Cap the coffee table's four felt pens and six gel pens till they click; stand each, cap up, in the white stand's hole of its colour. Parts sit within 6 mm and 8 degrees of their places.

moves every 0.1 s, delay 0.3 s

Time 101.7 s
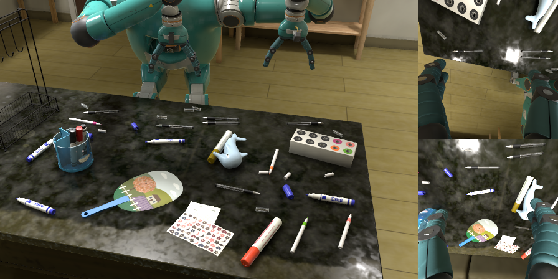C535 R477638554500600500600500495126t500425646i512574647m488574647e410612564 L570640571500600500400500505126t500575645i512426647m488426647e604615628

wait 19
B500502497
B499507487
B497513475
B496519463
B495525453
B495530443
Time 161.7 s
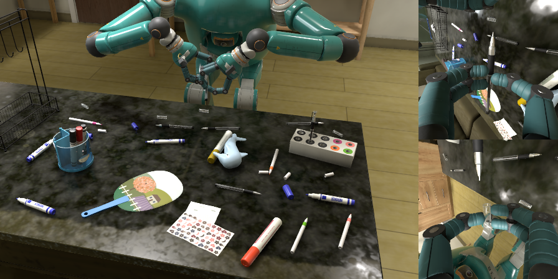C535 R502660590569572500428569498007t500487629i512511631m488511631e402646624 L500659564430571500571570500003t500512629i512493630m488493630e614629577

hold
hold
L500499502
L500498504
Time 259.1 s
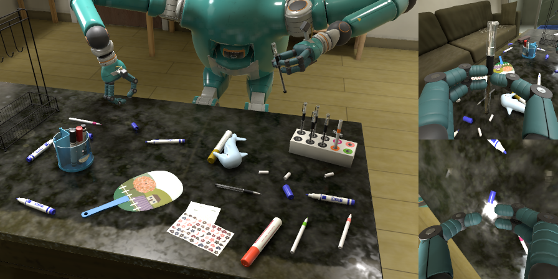C535 R430675571527596500436518426018t500482629i512517631m488517631e391601640 L555621522418520446449520584003t500511628i512491630m488491630e660596599

R463512507498488508500 L537513512501496507500
R449516510498483511500 L550518516502494509500
R446517511498482512500 L558521518501494510500
R450517511498483511500 L559523517501494510500
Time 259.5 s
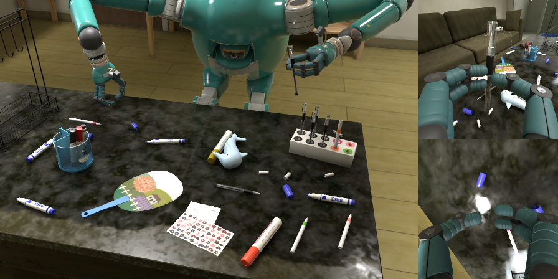C535 R418679573518598500446510417018t500482629i512517631m488517631e391603644 L568626525420514442444514581003t500511628i512491630m488491630e663599614

R463513508499487508500 L551524515501495510500
R476508505500491506500 L540525513501497508500e496489505
R489503502 L525528508500498505500e499487486
Re501497500 L512532504500499502500e502492473
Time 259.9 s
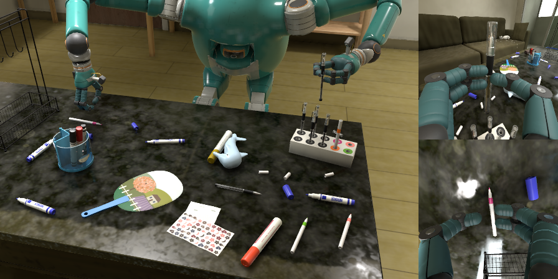C535 R397686578503600500466501406018t500482629i512517631m488517631e390605649 L591635533424503435435503576003t500511628i512491630m488491630e661597631

L503534501e504499466
L501536500e504501461
L500536499e502504456
L499536498e500507454
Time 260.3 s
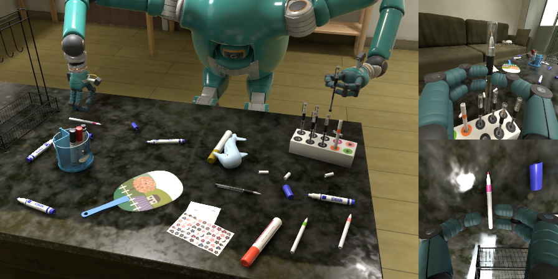C535 R394687579501600500470501405018t500482629i512517631m488517631e390604649 L599648535425500434434500575003t500511629i512491630m488491630e661594622

L499533499e498510457
L499528500e497510464
L500519500e497508475
L499510500
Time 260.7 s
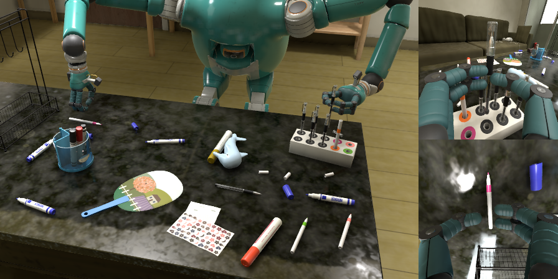C535 R394687579501600500470500405018t500482629i512517631m488517631e390604649 L599663535425500434434500575003t500511629i512491630m488491630e661597603

L499504500
hold
hold
hold
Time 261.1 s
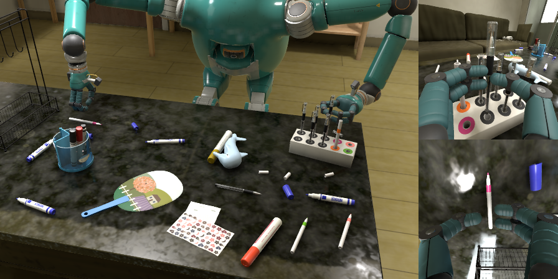C535 R394687579501600500470500405018t500482629i512517631m488517631e390604649 L598668535425500434434500575003t500511629i512491630m488491630e660599596

hold
L502499501
L502500502
L501503501e498500493
L500506500
L501507500
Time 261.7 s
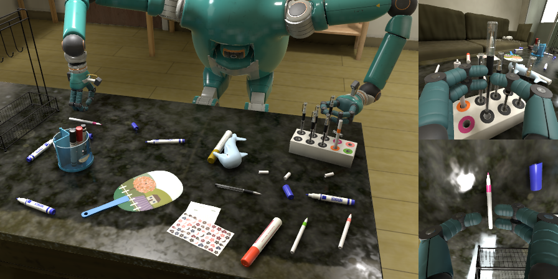C535 R394687579501600500470500405018t500482629i512517631m488517631e390604649 L599668535425500434434500575003t500511629i512491630m488491630e660599596

L501505500
L500505501
L500506500
L500506500
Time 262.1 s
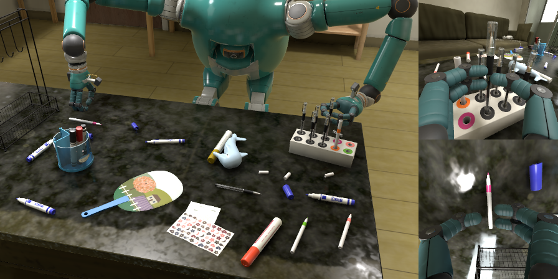C535 R394687579501600500470500405018t500482629i512517631m488517631e390604649 L599671535425500434434500575003t500511629i512491630m488492630e660600593

L500506500
L500506500
L500506500
L500506500
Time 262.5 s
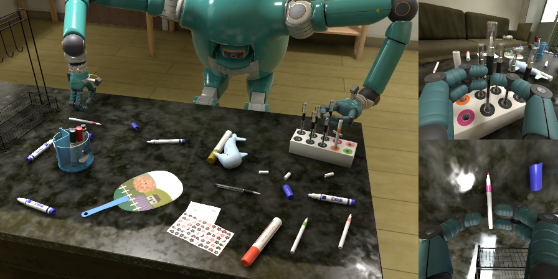C535 R394687579501600500470500405018t500482629i512517631m488517631e390604649 L599673535425500434434500575003t500511629i512491630m488492630e659602591

L500505500
L500505500
L500505500
L500506500
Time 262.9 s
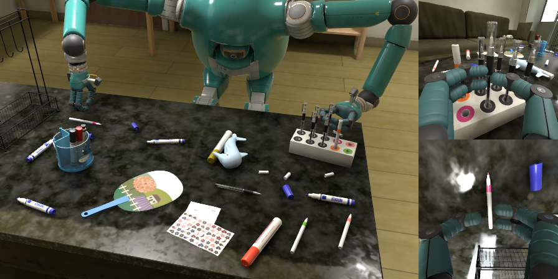C535 R394687579501600500470500405018t500482629i512517631m488517631e390604649 L599676535425500434434500575003t500511629i512491630m488492630e659604588

L500506500
L500506500
L500505500
hold
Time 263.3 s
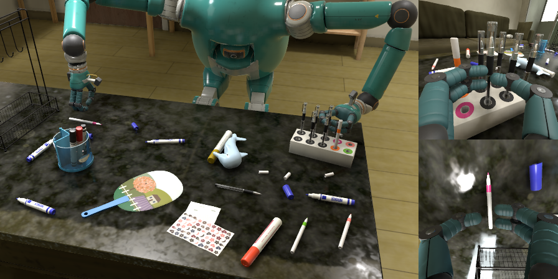C535 R394687579501600500470500405018t500482629i512517631m488517631e390604649 L599678535425500434434500575003t500511629i512491630m488491630e658606586

hold
hold
Lt500492496i500507496m500507496
Lt500499500i500501500m500501500
Lt500501500i500499500m500499500
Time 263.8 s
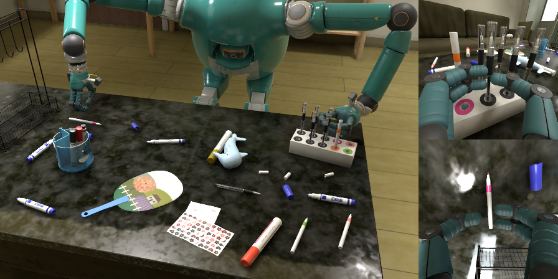C535 R394687579501600500470500405018t500482629i512517631m488517631e390604649 L599679535425500434434500575003t500511629i512491630m488491630e658607585

Lt500503500i500497500m500497500
Lt500504499i500496499m500496499
Lt500507500i500492500m500492500
Lt500506500i500492500m500492500
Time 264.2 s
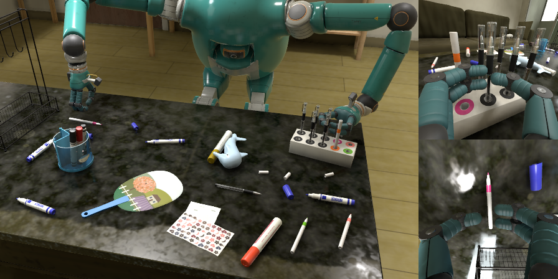C535 R394687579501600500470500405018t500482629i512517631m488517631e390604649 L599679535425500434434500575006t500513629i512490630m488490630e658607585

Li500494501m500494501
hold
hold
hold
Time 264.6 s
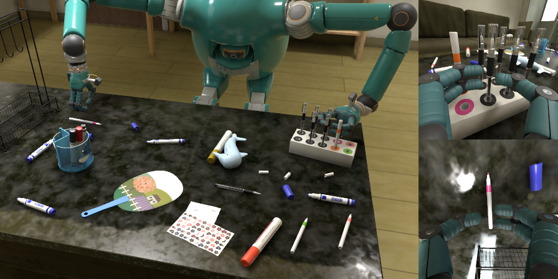C535 R394687579501600500470500405018t500482629i512517631m488517631e390604649 L599679535425500434434500575020t500519629i512482630m488482630e658607585

L501500500
L503499502
L506497506
L509492509
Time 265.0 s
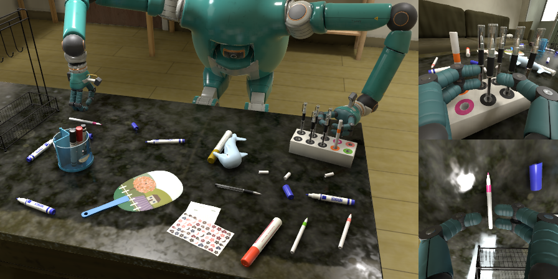C535 R394687579501600500470500405018t500482629i512517631m488517631e390604649 L599679535425500434434500575022t500520629i512481631m488481631e658607585

L512483511
L513470511
L511455509
L506449506499501497500t500498500i500501500m500501500
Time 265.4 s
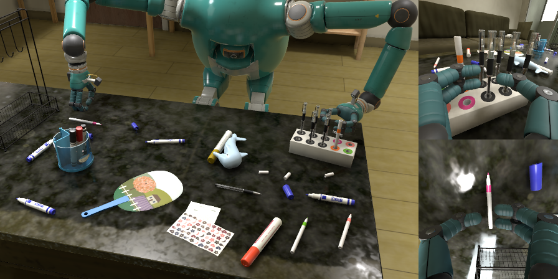C535 R394687579501600500470500405018t500482629i512517631m488517631e390604649 L603675539425500434434500575022t500520629i512481631m488481631e659603590

L500453503496504491500t500495499i500503499m500503499
L492464498491508484500t500498500i500501500m500501500
L483478491486513475500t500497499i500502499m500502499
L476489486481517468500t500501501i500500501m500500501
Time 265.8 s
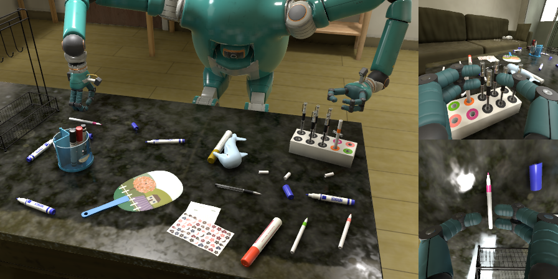C535 R394687579501600500470500405018t500482629i512517631m488517631e390604649 L605656542424503435436506576019t500518629i512482631m488482630e658586609

L472495483478521465500
L470497483477525466500
L470498483477527468500
L470498482476530471500e499503475
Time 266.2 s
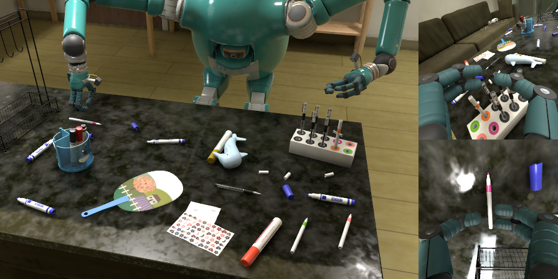C535 R394687579501600500470500405018t500482629i512517631m488517631e390604649 L596650537416524452468549581017t500517629i512483631m488483631e655579613

L469497481476533474500i500500499
L470497481477535477500m500500499
L470498483479535480500
L470498484479536483500
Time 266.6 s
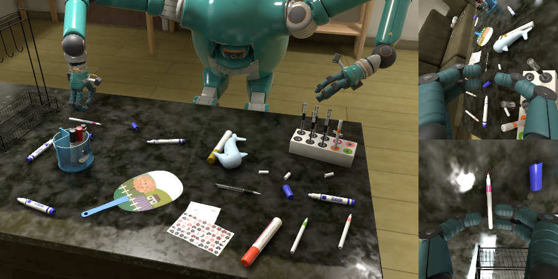C535 R394687579500600500470500405018t500482629i512517631m488517631e390604649 L582649530416548477529577557018t500518629i512483631m488483631e654580602

L474500484479536486500
L480502483477535488500e501571455
L487507483473535490500e493561460
L491511484470536491500e487542468
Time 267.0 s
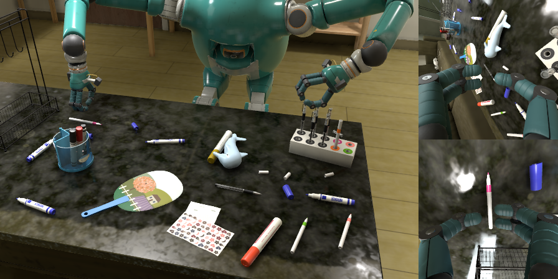C535 R394687579501600500470500405018t500482629i512517631m488517631e390604649 L570649524425566503566575506018t500518630i512483630m488483630e654596583

L495514486469537492500
L497515487469538493500
L498515487470539494500
L498516487472540493500
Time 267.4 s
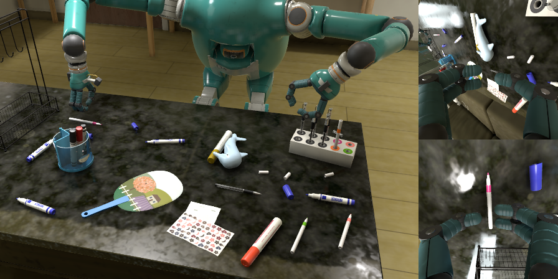C535 R394687579501600500470500405018t500482629i512517631m488517631e390604649 L566654517438578509561555442018t500518630i512483630m488483630e650617569

L498516488474541493500
L498515488475542493500
L499516487476543493500
L499516488478543493500
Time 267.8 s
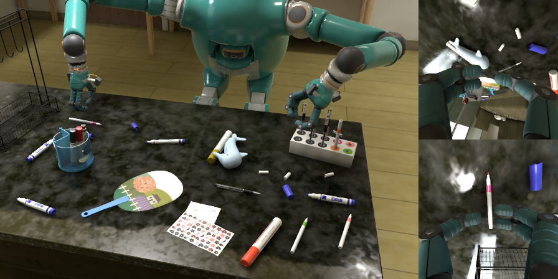C535 R394687579501600500470500405018t500482629i512517631m488517631e390604649 L566661512451587508515517403018t500518630i512483630m488483630e644625562

L498516488480544492500
L498516488482545492500
L498517488484546492500
L498517490485546492500
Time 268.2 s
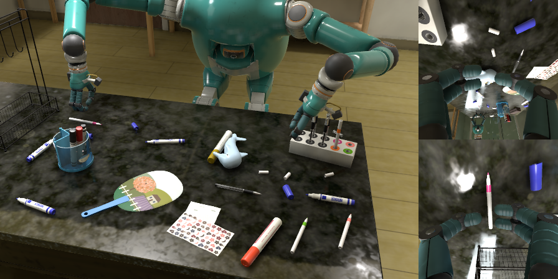C535 R394687579501600500470500405018t500482629i512517631m488517631e390604649 L566668506465593505453487413018t500518630i512483630m488483630e637630556

L498517493487545492500
L498517495489544492500
L498518497491545491500
L498519498492546491500
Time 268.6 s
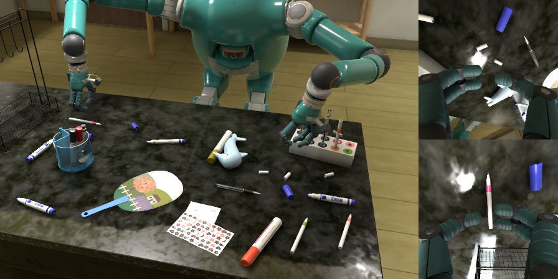C535 R394687579501600500470500405018t500482629i512517631m488517631e390604649 L565675502479598504408482466018t500518630i512483630m488483630e630633551

L499518499494544492500
L500516500496539493500
L500512500498529494500
L499507500499518496500
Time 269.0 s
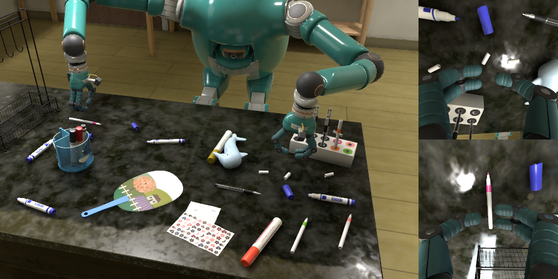C535 R394687579501600500470500405018t500482629i512517631m488517631e390604649 L565683501493600501405493532018t500518630i512483630m488483630e625635548

hold
hold
L501500500500500500500
hold
